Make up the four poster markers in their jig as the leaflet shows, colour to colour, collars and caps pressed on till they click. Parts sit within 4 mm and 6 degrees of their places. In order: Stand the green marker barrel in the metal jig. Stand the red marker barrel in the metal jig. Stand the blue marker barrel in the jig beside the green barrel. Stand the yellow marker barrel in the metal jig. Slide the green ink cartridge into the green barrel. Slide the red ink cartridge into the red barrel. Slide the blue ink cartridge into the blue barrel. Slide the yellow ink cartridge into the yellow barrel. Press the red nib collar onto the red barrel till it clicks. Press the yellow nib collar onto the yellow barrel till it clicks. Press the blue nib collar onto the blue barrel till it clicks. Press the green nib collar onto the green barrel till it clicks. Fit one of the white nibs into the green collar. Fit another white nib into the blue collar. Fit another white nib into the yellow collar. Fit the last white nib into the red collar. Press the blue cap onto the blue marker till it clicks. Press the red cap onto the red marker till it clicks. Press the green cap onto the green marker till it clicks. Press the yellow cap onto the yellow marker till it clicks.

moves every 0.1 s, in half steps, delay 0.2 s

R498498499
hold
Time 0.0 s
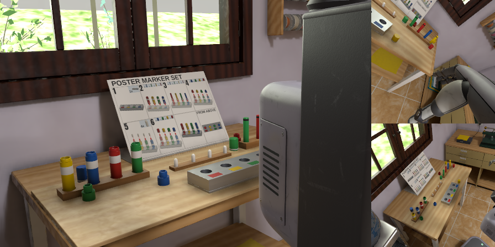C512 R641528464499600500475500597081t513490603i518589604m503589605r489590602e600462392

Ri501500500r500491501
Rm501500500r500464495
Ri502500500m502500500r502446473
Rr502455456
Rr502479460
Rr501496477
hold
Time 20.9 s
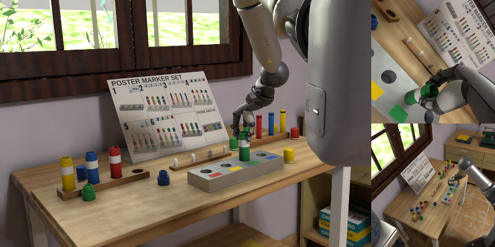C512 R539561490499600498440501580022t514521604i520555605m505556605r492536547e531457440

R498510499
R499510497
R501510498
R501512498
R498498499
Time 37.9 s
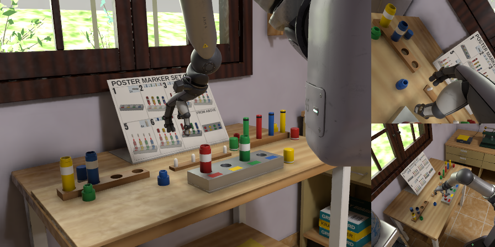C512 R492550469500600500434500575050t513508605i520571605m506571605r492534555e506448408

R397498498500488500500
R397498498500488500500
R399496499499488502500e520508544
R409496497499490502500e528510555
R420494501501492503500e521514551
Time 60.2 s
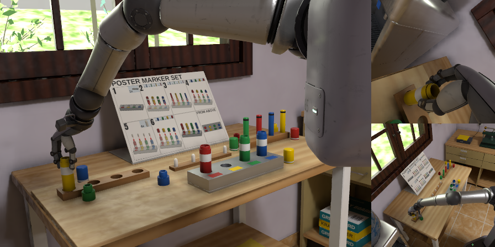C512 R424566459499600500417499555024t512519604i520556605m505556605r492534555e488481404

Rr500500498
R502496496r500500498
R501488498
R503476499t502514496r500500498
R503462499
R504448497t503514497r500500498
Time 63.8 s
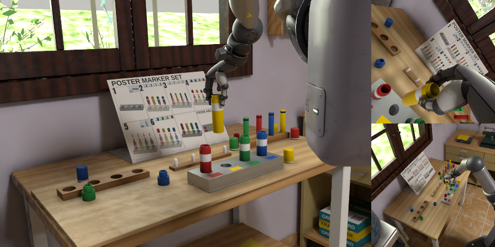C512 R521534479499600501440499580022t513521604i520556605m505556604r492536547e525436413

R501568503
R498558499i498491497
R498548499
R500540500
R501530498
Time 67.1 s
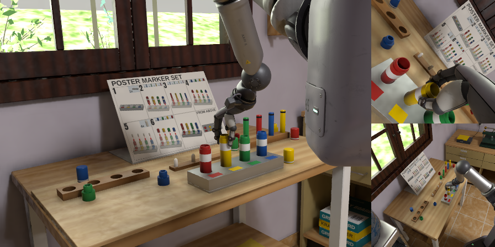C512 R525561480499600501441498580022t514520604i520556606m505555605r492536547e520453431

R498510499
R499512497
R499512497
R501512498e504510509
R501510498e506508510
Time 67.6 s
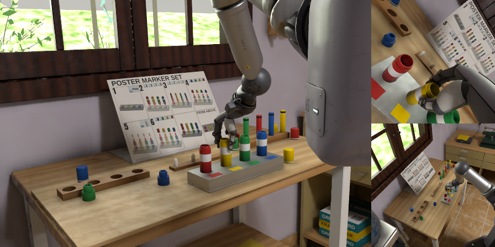C512 R525564480499600501441498580022t513521604i520556606m505555605r492536547e520456433

hold
R499498497t501516496i499489497m500494498
Rt501517496
hold
hold
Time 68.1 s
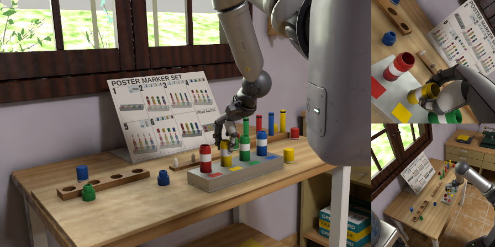C512 R525565480499600501441498580022t513520604i520556606m505555605r492536547e520457434

hold
hold
Rt501511498i499493498m500496499
Rt500503500i500498500m500499500
Rt500499500i500501500m500501500
Rt500498500i500503500m500503500
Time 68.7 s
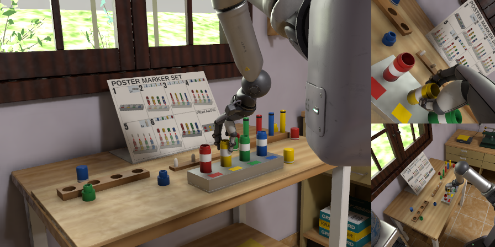C512 R525565480499600501441498580023t512520605i520555606m505555605r492536547e520456434

Rt500497500i500504500m500504500
Rt500495500i500507500m500505500r500500501
Rt501490499i500512499m500511500r500499504
Rt501492499
Rt501495500r500499504
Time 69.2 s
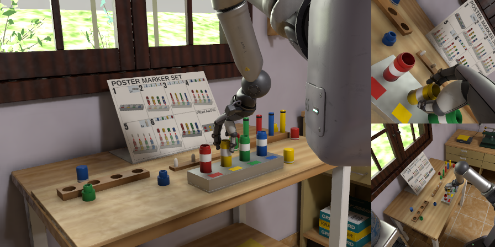C512 R525565480499600501441498580033t512515605i521561606m505560605r492536548e520456434

Ri499502500r500499504
Rm501501500r500499504
Rr500499503
hold
hold
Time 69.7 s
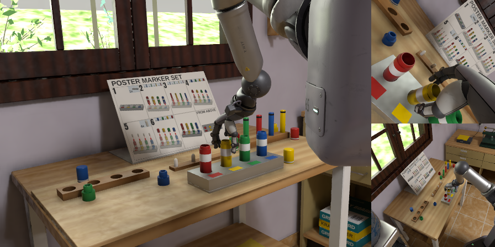C512 R525565480499600501441498580048t513509605i520570605m505569605r492534554e520456434

R501488498
R503476499
R503458499
R501446503t500504500i500496500m500497500
R493438510500502500500i500498500m500498500
R485436519500506500500t500510499i500495500m500495499r500500499
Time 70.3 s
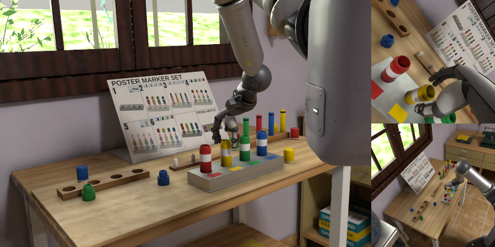C512 R525560480499600501441498580048t513509605i520570605m506569605r492534555e521454432

R476444528500508500500t500502500i500499500m500499500r500500501
R473456535498508499500t500508499i500495500m500495500r500500499
R473470535498506499500t500497500i501500500m500500501r500500501
R476476533500506500500
R481482524i500502500
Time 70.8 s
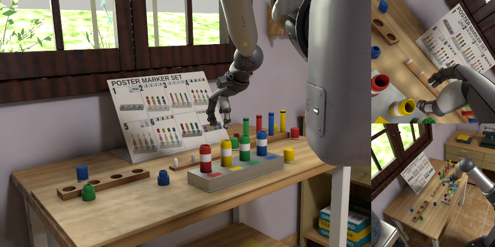C512 R521549485499600500444499583035t513517604i520564605m506564605r492534555e522446426

R484486517500504500500
hold
hold
hold
hold
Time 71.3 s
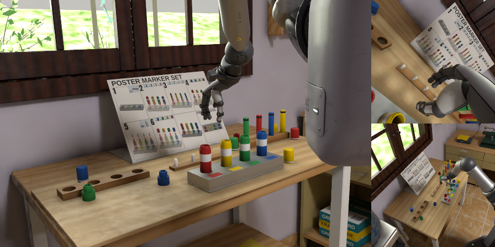C512 R517546490499600500446499584040t513513604i520566605m506565605r492534556e524445426

B499499500
B495495502
B487487505
B477478508
R507500504500500500500 B468470511
B461464513
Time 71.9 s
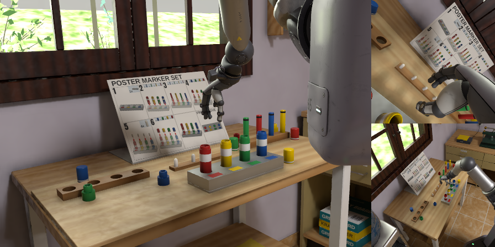C512 R518546491499600500446499584040t513513604i520566605m506565605r492534556e526445428

B457460515
B456458516
B456458516
B459460515
B463465513
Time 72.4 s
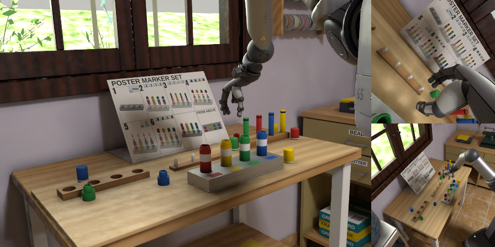C512 R535546507499600500442499581040t513513604i520566605m506565605r492534556e544445443

B470471511
B478479508
B487488504
hold
hold
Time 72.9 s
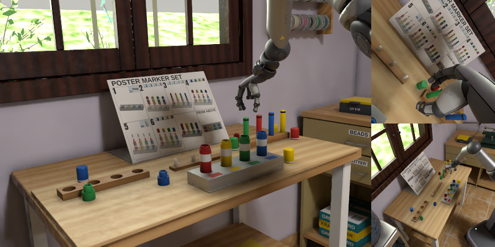C512 R548546522499600500438499578040t513513604i520566605m506565605r492534556e560445457

hold
hold
hold
hold
hold
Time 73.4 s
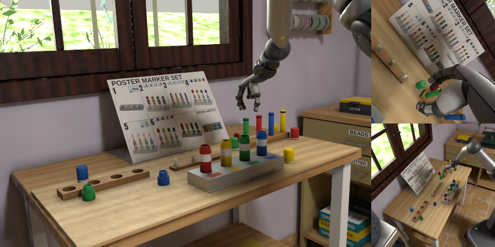C512 R548546522500600500438499578040t513513604i520566605m506565605r492534556e561445458

hold
R501500507500502500500t500501500i500499500
R504502522500504500500
R504504540500506500500
R503506554500508500500
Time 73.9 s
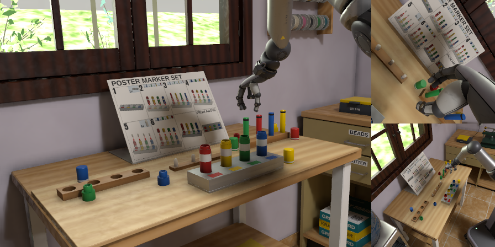C512 R548546522499600500438499578040t513513604i520566605m506565605r492534556e561445459

R504506565500510500500
R506508575500512500500
R507508581502512501500
R507508581503512499500
R506512571503512499500
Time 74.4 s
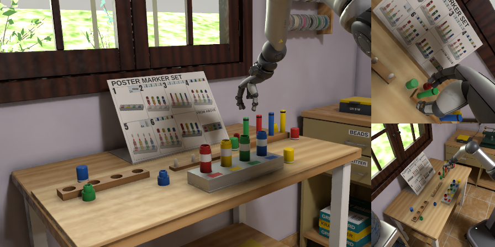C512 R549547533499600500442500582039t513514604i520565605m506565605r492534556e563450466

R502516560500512500500
R501526541500510500500
R500530525
R501530512502504501500
R503522504502504501500
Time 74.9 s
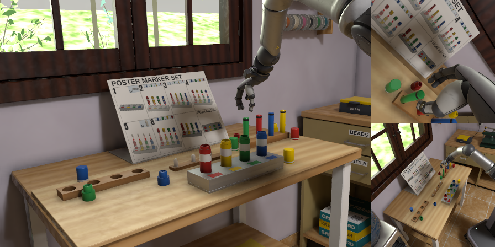C512 R550551549500600500450500587039t513514604i520565605m506565605r492534556e563460473

R503512499
R501504498
hold
hold
hold
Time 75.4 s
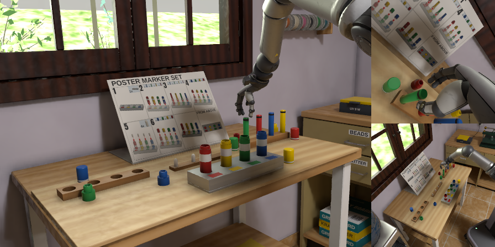C512 R550556551499600500453500588039t513514604i520565605m506565605r492534556e565463476

R501504498t500502500m500499500
R503510499t500508499i500496500m500496499r500500499
R502518501t500502500i500499500m500498500r499500500
R500522500t500509499i500495500m500495499r500500499
R500522500t500498500i501500500m499500500r500500501
R501516498t500505499i500496499m500497499r500500499
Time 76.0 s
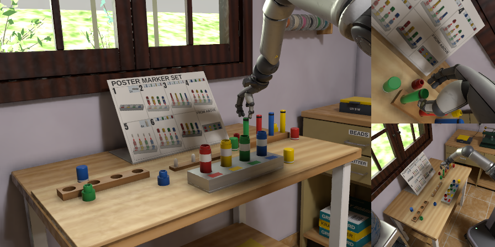C512 R550558551499600500453500588032t513518604i520563605m506563605r492534555e565464477

R502510496t500496501i500501500m500501501r500500501
hold
Ri500501501
hold
hold
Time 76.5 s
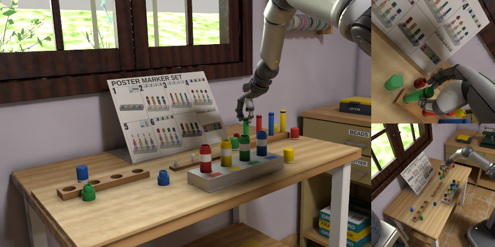C512 R550561552499600500453500588030t513518604i520561605m505561605r492534556e566466479

Rt500506500i500494500m500494500r500500499
hold
Ri500493500m500494500
Rt500505500i500494500m500494500
Rt500504500i500494500m500494500
Rt500504500i500493500m500494500
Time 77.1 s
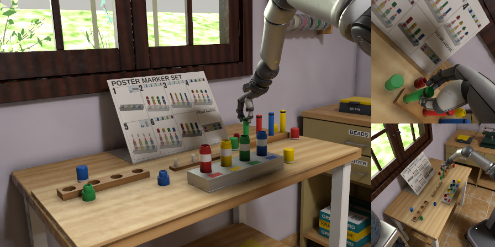C512 R550562552499600500453500588021t513522605i520556606m505556606r492534555e566466479

Rt500500499i500497499m500493499
Rt500504499i499497499m500498499
Rt501512497i499496498m500496498r500500499
Rt501518495i499494498m499495497r500500497
Rt502519494i499492497m499493496
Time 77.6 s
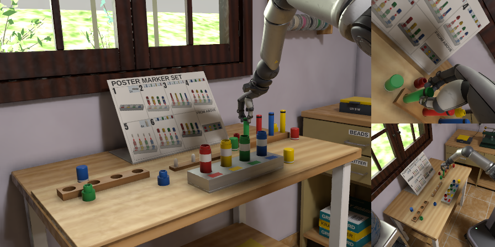C512 R550561552499600500453500588014t513523605i520550606m506549606r492534555e566466479

Ri498491497m499492496
Rr500500498
Rr500500498
Rr500500498
hold
